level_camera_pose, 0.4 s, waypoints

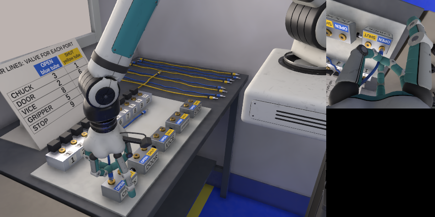R -140 491 582, -3 99 15, -92 3 -39, 0, tips 0 -8 133, 89 -29 145, 4 2 130, -5 8 131, -96 -32 142. Base. Camera 1442, 0 47 88, 100 1 0
R465623396497599515408503461000t500500500i500500500m500500500r500500500l500500500 B500500500

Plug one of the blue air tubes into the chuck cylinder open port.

R465625396497599515408503461000t500516485m492492490r508487489l496499497
